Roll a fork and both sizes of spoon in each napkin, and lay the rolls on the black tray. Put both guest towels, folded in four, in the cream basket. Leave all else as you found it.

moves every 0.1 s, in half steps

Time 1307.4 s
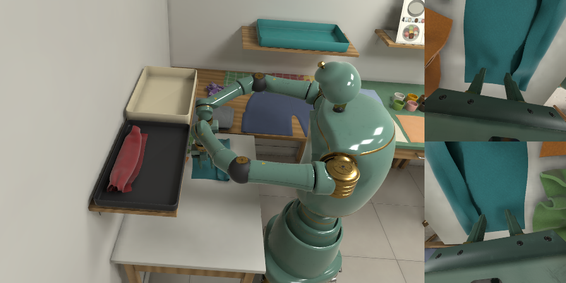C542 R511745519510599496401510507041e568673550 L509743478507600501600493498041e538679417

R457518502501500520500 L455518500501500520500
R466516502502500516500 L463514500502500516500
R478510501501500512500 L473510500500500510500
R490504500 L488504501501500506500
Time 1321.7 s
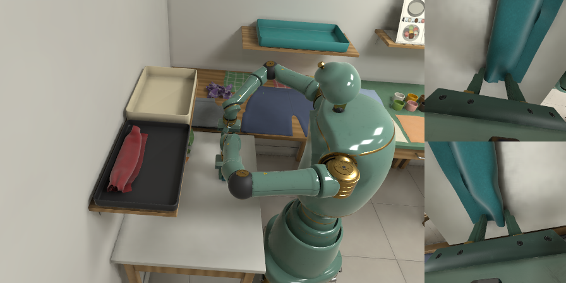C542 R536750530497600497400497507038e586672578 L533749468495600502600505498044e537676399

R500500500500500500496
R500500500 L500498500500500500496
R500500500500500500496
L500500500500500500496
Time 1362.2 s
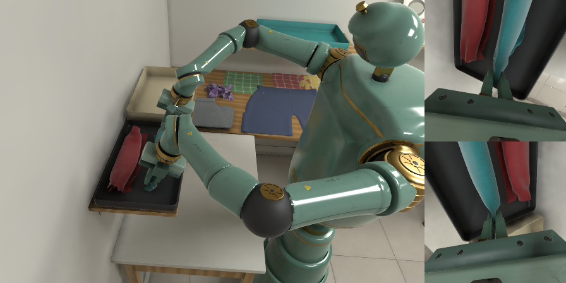C542 R471658446457590499410457507004e540595498 L468657383455589503589545499011e532600324

hold
R506498500 L506498500500500502500
R510496497500500502500 L512498499
R514496497500500504500 L516498499500500504500
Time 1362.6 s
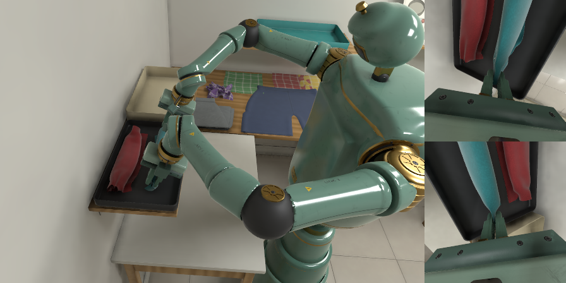C542 R472658445456590499410456507004e540595499 L470657383454589503589546499011e532600323

R518496499500500504500 L518496501500500504500
R520496501500500504500 L520496501500500504500
R520498501500500504500 L520498499500500504500
R520500499 L520500497
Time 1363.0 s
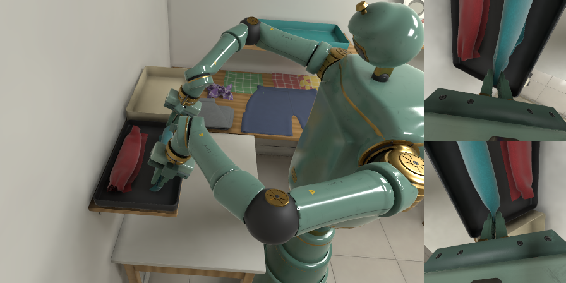C542 R476658445454589499412454507004e541594502 L473657383451587504587549499011e533600321

R518502497500500502500 L520502499500500502500
R516504499500500502500 L516502497
R512504501 L512502497
R508502502
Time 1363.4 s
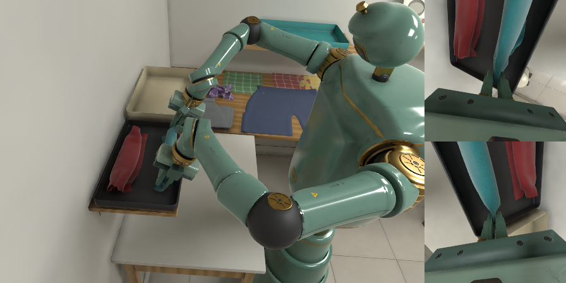C542 R478658445453588499412453507004e542594503 L476657382450587504587550499011e534600319

hold
R502498500 L502498500
hold
R500498500500500502500
hold
L500502500500500502500
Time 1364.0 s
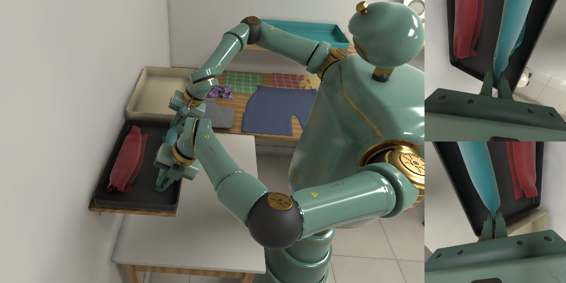C542 R478658445452588499412452506004e542594504 L477657382451587504587550499011e534600319

R500502500500500502500 L500506500
R500508500500500504500 L500512498500500504500
R502514498500500504500 L500516498
R502516496500500504500 L500518500500500504500
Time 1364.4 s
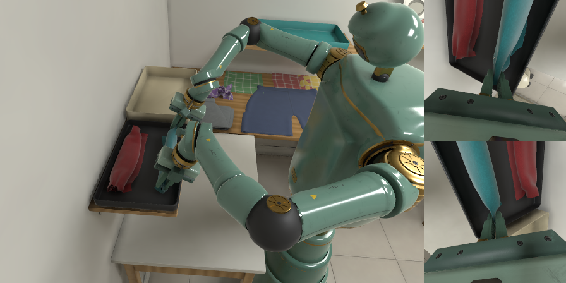C542 R478660445451587499413451506004e542595504 L476660382449586504586551499011e534601318

R500516498500500504500 L498518500500500504500
R498514502500500504500 L498516500500500504500
R498514502 L498514500500500504500
R498512502500500502500 L498512500
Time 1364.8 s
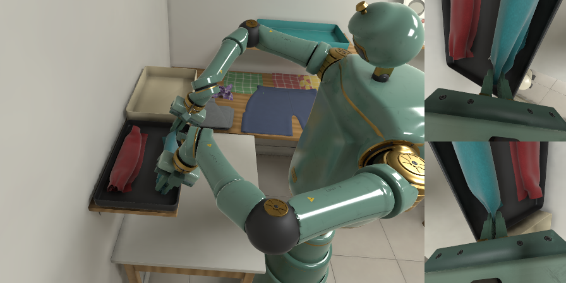C542 R478664445449586499414449506004e542597504 L475663382446584504584554499011e534604318

R498510502 L498510500
R500508502500500502500 L500506500
hold
hold
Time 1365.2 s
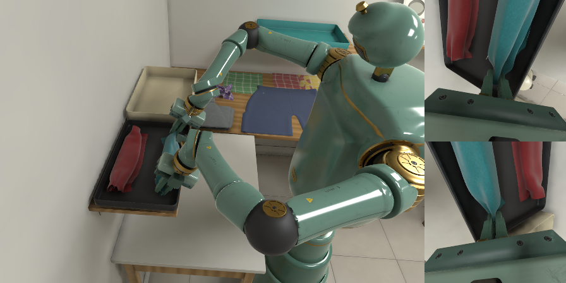C542 R478666445448585499415448506004e542598504 L475665382446584504584554499011e534605318

hold
R500498500500500500517 L500500498500500502515
hold
hold
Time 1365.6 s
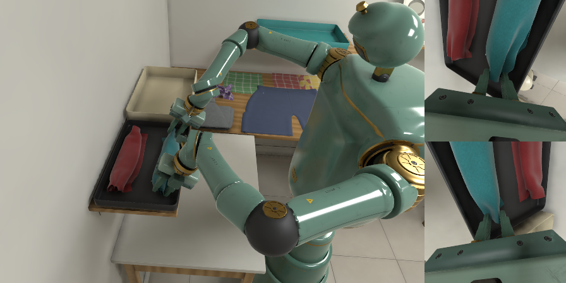C542 R477666445448585499415448506021e542598504 L475665382445584504584555499026e534605318

hold
hold
hold
hold
R502500504 L502498498
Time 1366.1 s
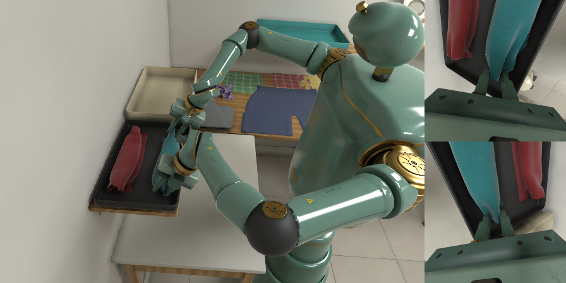C542 R477665445448585499415448506021e542598504 L475665382445584504584555499026e534605318

R502500508 L502496494500500498500
R501498514 L499496488
R501496518500500498500 L499496484
R501496520 L499496480500500498500
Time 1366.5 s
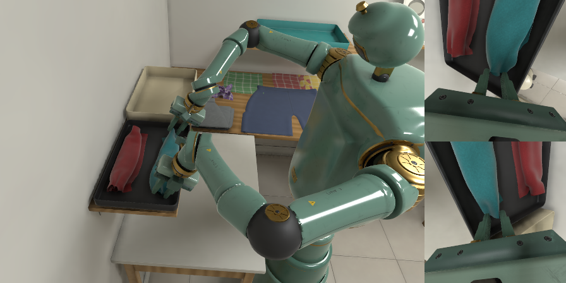C542 R477665449448586499415448506021e543598506 L475665379446584504584554499026e535605316

R501496518500500498500 L499494482
R501496514 L499494486
R501496510 L501496488
R500496506
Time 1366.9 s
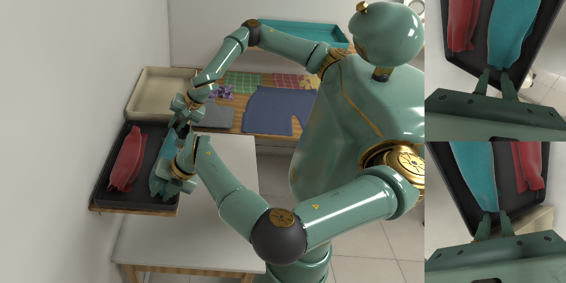C542 R477665451449586499414449506021e544598508 L475664376447585504585553499026e536604314

hold
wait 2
R502500500
R502498500 L502496500
R504490500500500498500 L504490500500500498500
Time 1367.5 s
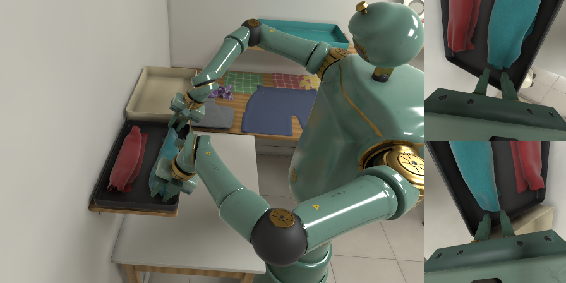C542 R477664452449586499414449506021e544598508 L475664376447585504585553499026e536604314

R508480502 L508480500
R512466499500500496500 L512468499500500496500
R520456495500500492500 L520458501500500492500
R535452486499500486500 L536452506499500488500
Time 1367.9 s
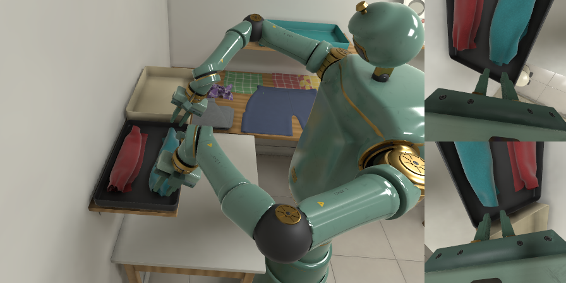C542 R481657451453588499412453507021e545594509 L478656377451587504587549499026e537600313

R553454479499500482500 L555454513499500482500
R570460470499500478500 L571458518499500478500
R582468463499500476500 L583466523499500474500
R586482455499500474500 L590484527498500472500e501458518
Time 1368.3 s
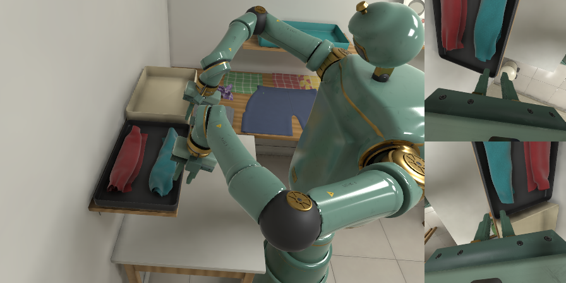C542 R496649444467594498406467507021e546587508 L493648381465594504594535499026e537592314

R580494453499500474500 L584500529497500474500e497468522
R562504462499500480500 L563506522497500480500
R541506476499500486500 L543506516499500486500
R521504487 L523504509
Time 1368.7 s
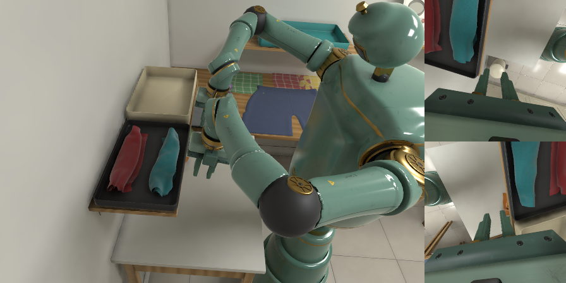C542 R506650438479598498402479507021e545586504 L504649385476597502597524498026e537587317

hold
hold
hold
hold
B499495500
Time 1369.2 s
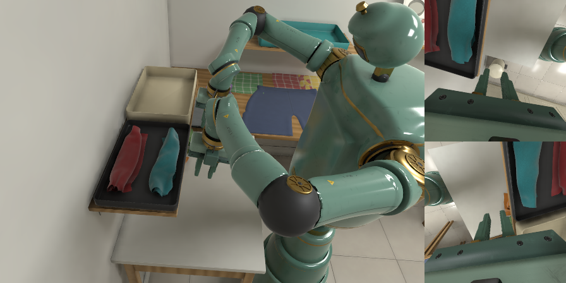C542 R507650437480598497402480507021e545586504 L505649386477597503597523498026e537587317

B496487500
B493479500
B491472499
B490466499
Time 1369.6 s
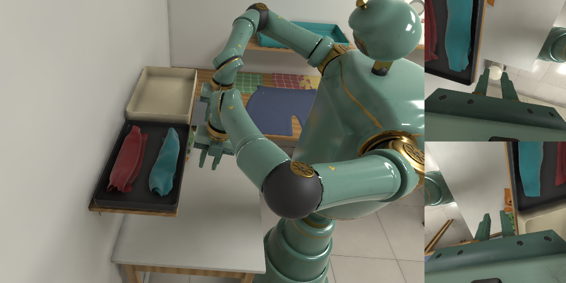C542 R511650447480598498402480507021e548586512 L509649396477597503597523498026e540588325

B488461500
B487457500
B486455499
B486454499
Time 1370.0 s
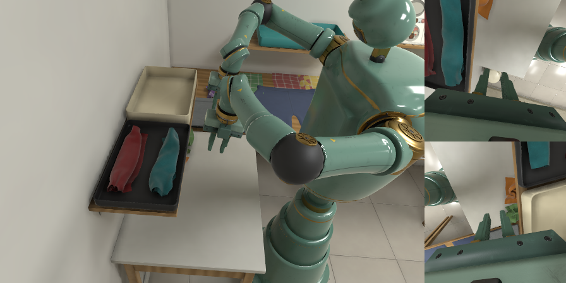C542 R517650466480598498402480507021e554586529 L515649414477597503597523498026e546587343

B487455499
B488458499
B489464500
B490470500
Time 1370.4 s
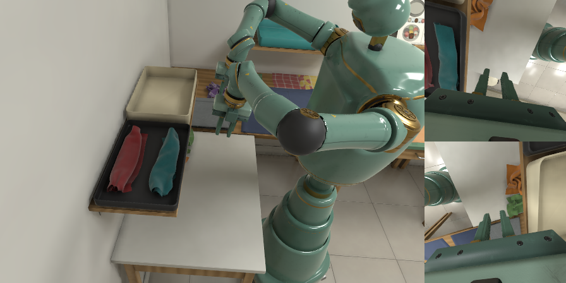C542 R523650483480598497402480507021e560586547 L521649431477597502597523498026e552587361

B493477499
B496484499
L498500496
hold
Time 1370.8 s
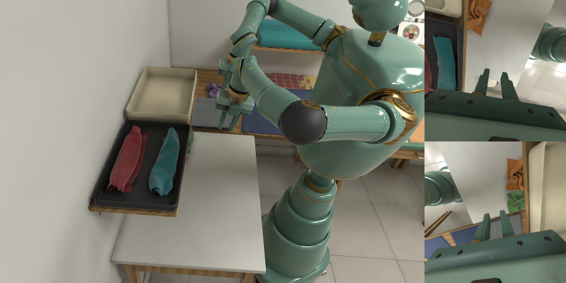C542 R525650488480598497402480508021e563586554 L523649437477597502597523497026e554587368

hold
hold
hold
hold
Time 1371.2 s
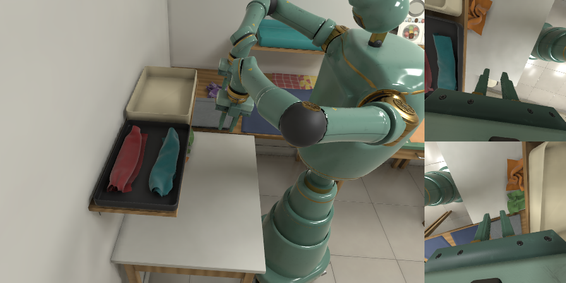C542 R525650488480598498402480508021e563586554 L523649436477597503597523497026e554587367

hold
hold
hold
hold
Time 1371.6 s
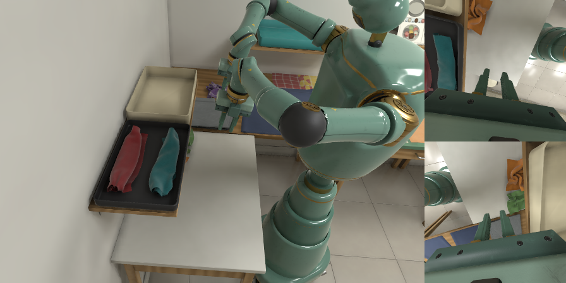C542 R525650488480598498402480508021e563586554 L523649436477597503597523497026e554587367

hold
R500502500 L500502500
R500508500e500508500 L500508500e498508500
R502516500e498518500 L502516500e498518500
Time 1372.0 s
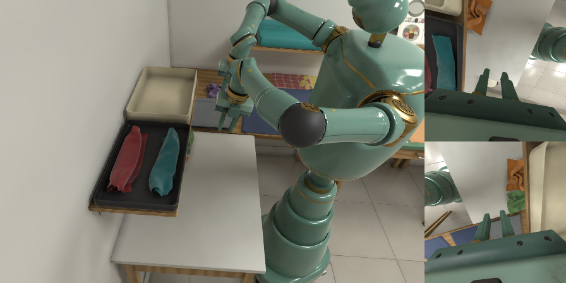C542 R525651488480598498402480508021e563586554 L522650436477597503597523498026e554588367

R502526500e498528502 L502526500e496530498
R500534500e496536502 L500534500e496538498
R500544500e494544502 L500544500e494544498
R500552500e492548502 L500552500e494548498
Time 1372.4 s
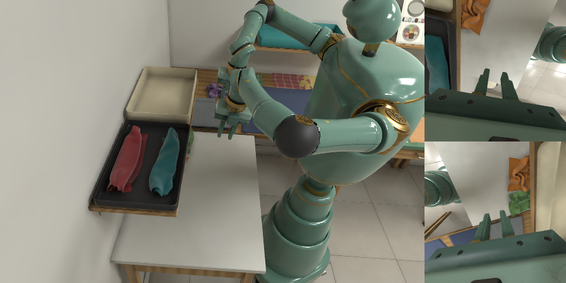C542 R525660488480598498402480508021e562594554 L522659436477597503597523497026e553596367

R500550500e492546502 L500550500e494548498
R500548500e492546502 L500548500e494546498
R500542500e494542502 L500542500e494542498
R502540500e494542502 L502542500e494544498
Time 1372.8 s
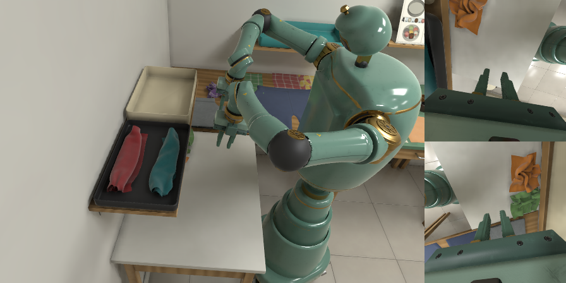C542 R525670488480598498402480508021e560604555 L522669436477597503597523498026e551606367

R502542500e492544502 L502542500e494544496
R500544500e492546502 L500544500e492544499
R500544500500500498500e490546503 L500544500500500498500e492544499
R500538500e492540502 L502540500e492540499
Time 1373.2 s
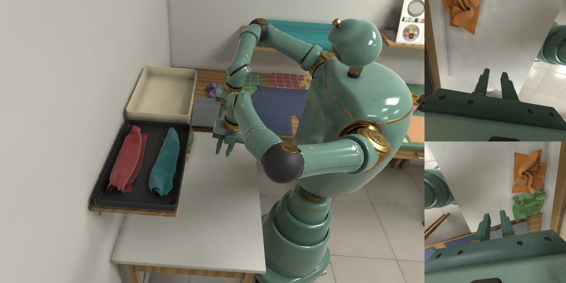C542 R525679488481598498402481508021e558613555 L522679436478597503597522498026e550615366

R502538500e492540502 L500538500e492538499
R502544500e490546505 L502544500e492542499
R500544500e490546505 L500544500e490544499
R500542500e490544505 L500542500e490542499
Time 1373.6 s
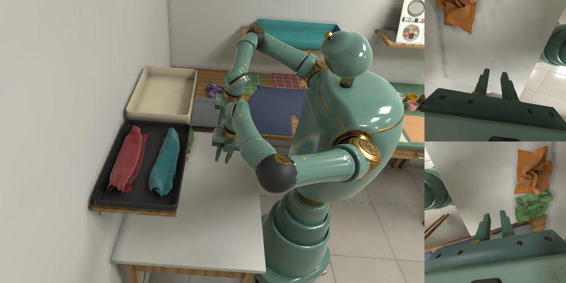C542 R525688488481598498402481508021e556623556 L522688436478598503598522497026e548624366

R502538500e490540503 L500536500e490540499
R502536500e490538503 L502534500e490536497
R500540500e488544503 L502540500e490540499
R500540500e488544505 L502542500e490540497
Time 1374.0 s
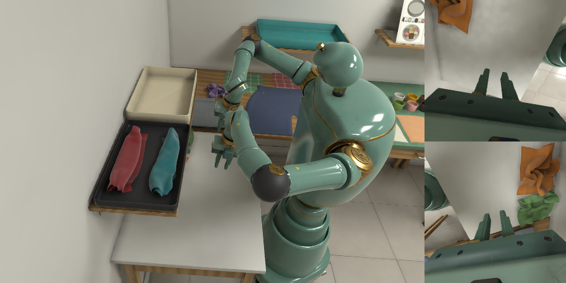C542 R525697488481598498402481508021e554632557 L522696436478597503597522497026e546633366

R502544500e488546505 L500544500e488544497
R502542500e488544503 L502542500e486542497
R500542500e486546503 L502544500e488542499
R502538500e488540503 L502538500e488536499
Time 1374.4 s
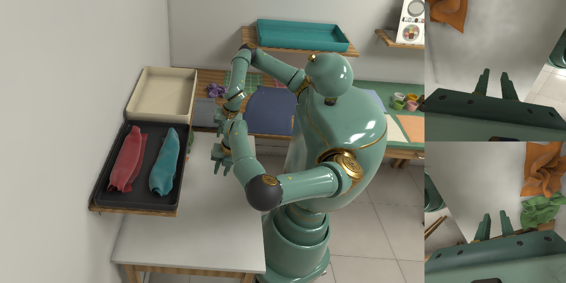C542 R525706488481598498402481508021e552641557 L522706436478597503597522498026e543642365

R502536500e488540505 L502534500e488534499
R502530500e488540505 L502530500e488534499
R502522500500500502500e490532505 L500522500e492526499
R502512500e494518502 L502512500500500502500e496512500
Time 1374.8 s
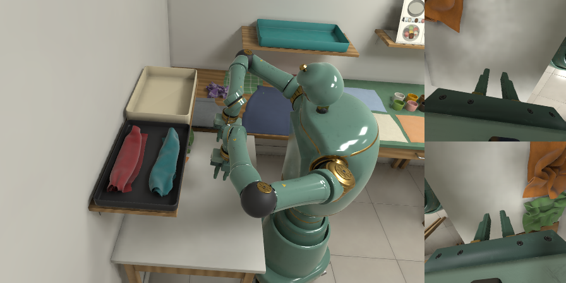C542 R525712488480598498402480508021e549649558 L522711436478597503597522498026e541648365

hold
hold
hold
hold
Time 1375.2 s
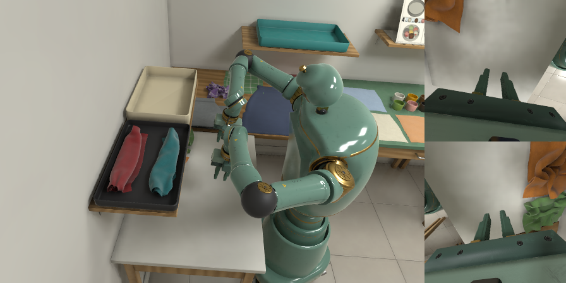C542 R525712488480598498402480508021e549650558 L522711436477597503597523498026e541649365

hold
R496514502500502500523 L494516504500502500519
R488532507500502502500 L485534511502504502500
R477556509500504504500 L471556518504508504500
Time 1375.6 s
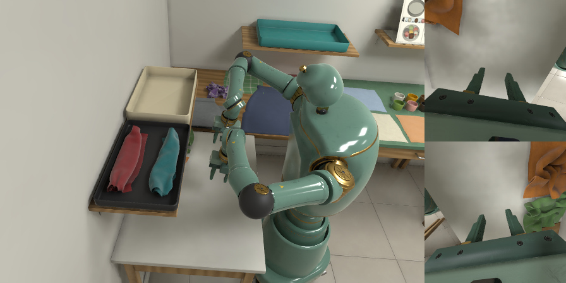C542 R523717488479598498403479509044e549652558 L520716437476597504597524496045e540651365

R467570512500508506500 L459572525506510506500
R461578512500508508500 L456580529506510506500
R459578515500508508500 L454580529506510506500
R453570515500508506500 L446570529506510506500
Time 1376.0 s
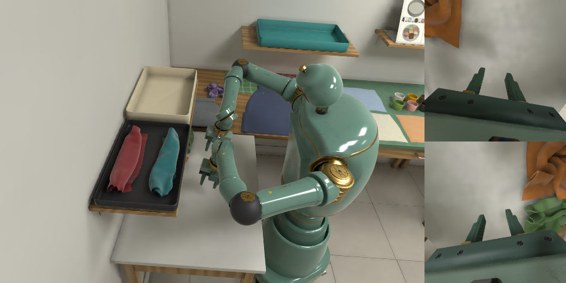C542 R515733491475597500404475515044e546661558 L510733443474596510596527489045e536665369

R447558513500510504500 L434560532506510504500
R443548512500510502500 L426548533506510504500
R442540510500508500500 L424538533506510502500
R444530509500506500500 L428526529506508500500
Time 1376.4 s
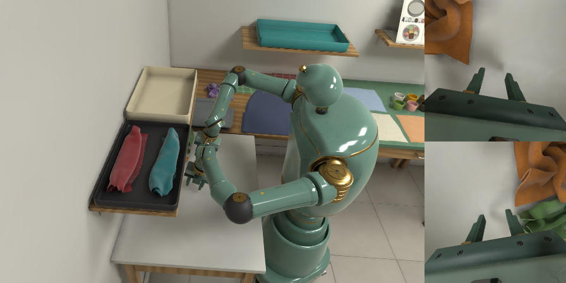C542 R504742493474597502405474520044e544668555 L497742449474596514595528484045e533676377

R446522509500506498500 L431516522504508498500
R448514509500504496500 L437510518502506496500
R452508507498502496500 L443508516502504496500
R462506504498502496500 L457506511502504496500
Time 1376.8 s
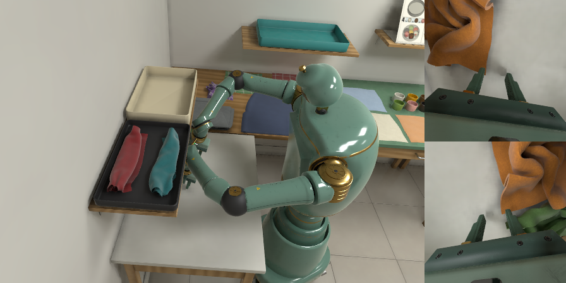C542 R492746495478597502405478523044e542671551 L482746453479596517595524480045e531680386

R476506501 L468500508
R490502501 L484498505
hold
L500498500
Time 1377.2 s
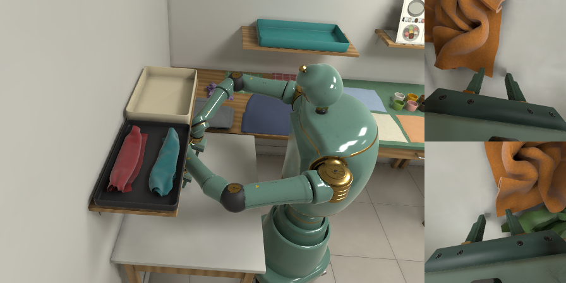C542 R489747495478598502405479524044e541672549 L479746454480596518595524479045e531681390

L500498498500500500500
hold
R500498500
L500498502
R494500500500500498500 L496500502500500498500
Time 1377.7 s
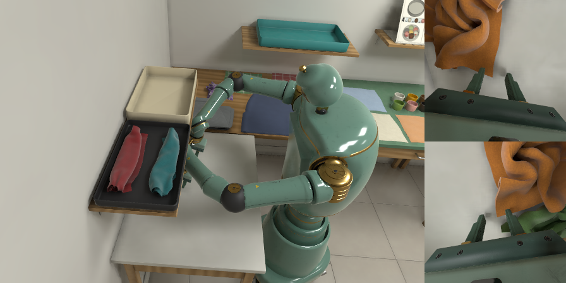C542 R489747495478598502405478524044e541672549 L479746454480596518595524479045e531681390

R488502503498500494500 L488500503500502496500
R478504505497500490500 L476502507500502492500
R472504506497500488500 L469504510497502488500
R472508506497500488500 L471506510497500488500
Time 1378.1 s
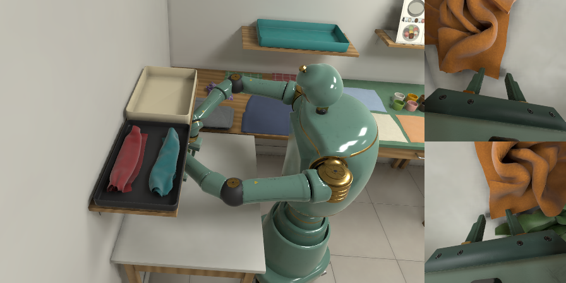C542 R485747496483599501404484524044e540674545 L475746455485597518596519478045e530683399

R478510505497500490500 L476508507497500490500
R486510503498500492500 L488512503497502490500
R494510502498500492500 L496514500500502492500
R500508500 L500512500500500496500
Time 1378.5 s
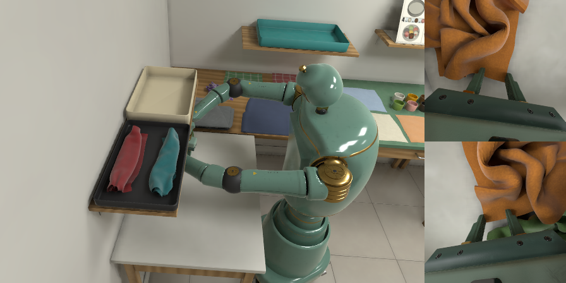C542 R481750497491600499403492524044e539676540 L471749456493598516597510477045e532684411

R502506500500500498500 L502508500498500498500
hold
hold
hold
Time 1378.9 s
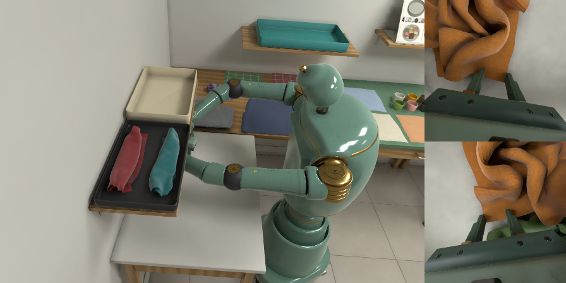C542 R481750497493600498403494524044e539676540 L471749456495599515597508476044e532685414

R502506500500500500493 L500506500500500500493
hold
R500506500500500500493 L500506500500498500493
hold
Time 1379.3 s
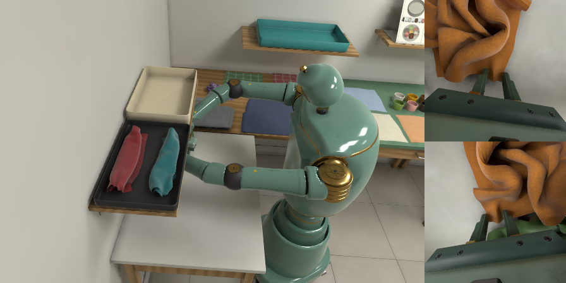C542 R481750497493600498403494524033e539676540 L471749456495599515597508477031e532685414

R500506502502500500496 L500506500500500500497
hold
hold
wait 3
R500506502500500500493 L500506500500500502493
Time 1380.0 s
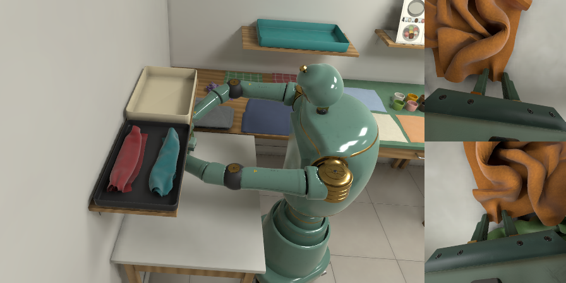C542 R481750497493600498403494524029e539676540 L471749456496599515597508477029e532685414

hold
R500506500500500500493 L498506498500500500493
hold
R502506500500500500497 L500506500500500500497
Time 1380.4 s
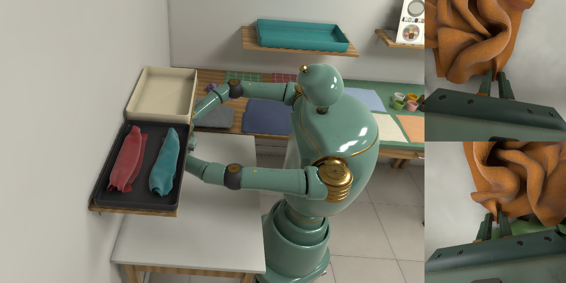C542 R481750497493600498403494524016e539676540 L471749456495599515597508476015e532685414

hold
hold
hold
R502506500500500498495 L500506500500498500495
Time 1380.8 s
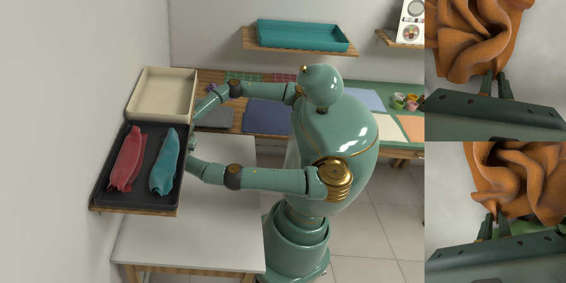C542 R481750497493600498403493524009e539676540 L471749456495599515597508476008e532685414

hold
R502506500500500500497 L500506498500500500497
hold
R502506500500500500497 L500506498500500500497
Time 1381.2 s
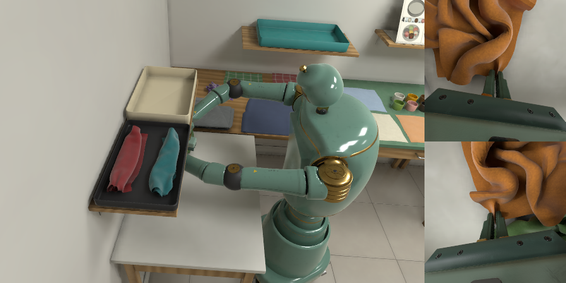C542 R481750497493600498403493524004e539676540 L471749456495599515597508476004e532685414

hold
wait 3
R502506500502500498504 L502506498500500500504
hold
hold
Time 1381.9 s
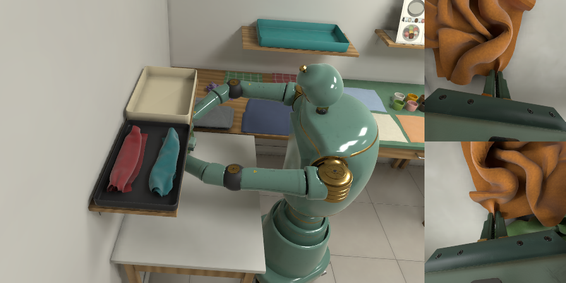C542 R481750497493600498403494524005e539676539 L471749456495599515597509476004e532685414

L500506500
hold
hold
R510504497500500502500 L506504496500496502500
